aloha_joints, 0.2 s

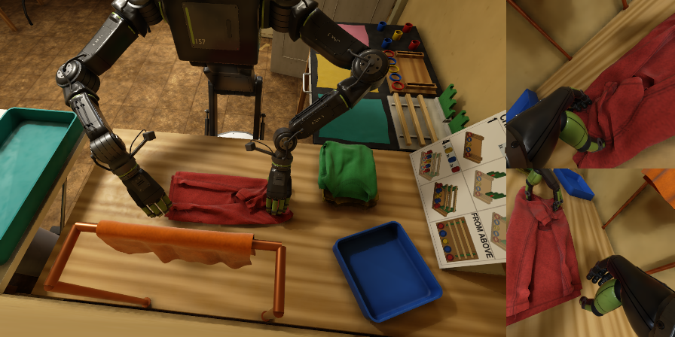R joints 65 35 -72 81 77 -54 -13, 573 -114 92, 0 0 -100, 61 79 0, 36, tips 15 22 124, 21 72 125, 4 72 125, -13 73 122, -28 75 109. L joints 81 52 -115 106 31 -48 83, 498 228 18, 0 0 -100, -100 4 0, 72, tips 15 -3 124, 21 -91 125, 4 -90 125, -12 -90 122, -28 -91 109. Torso joints 443. Base. Camera 862 196 812, -51 -5 -86, -9 100 0
[1.411, 0.902, -2.001, 1.849, 0.545, -0.839, 1.450, 0.75, 0.015, -0.003, 0.124, 0.021, -0.091, 0.125, 0.004, -0.090, 0.125, -0.012, -0.090, 0.122, -0.028, -0.091, 0.109, 1.141, 0.619, -1.251, 1.409, 1.348, -0.935, -0.222, 0.37, 0.015, 0.022, 0.124, 0.021, 0.072, 0.125, 0.004, 0.072, 0.125, -0.013, 0.073, 0.122, -0.028, 0.075, 0.109, 0.443, 0.000, 0.000, 0.000]

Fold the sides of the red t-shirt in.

[1.410, 0.900, -2.002, 1.844, 0.550, -0.838, 1.448, 0.83, 0.015, 0.001, 0.124, 0.021, -0.096, 0.125, 0.004, -0.095, 0.125, -0.012, -0.093, 0.122, -0.027, -0.094, 0.107, 1.142, 0.619, -1.251, 1.408, 1.348, -0.935, -0.221, 0.37, 0.015, 0.021, 0.124, 0.021, 0.072, 0.125, 0.004, 0.072, 0.125, -0.013, 0.073, 0.122, -0.028, 0.075, 0.109, 0.443, 0.000, 0.000, 0.000]
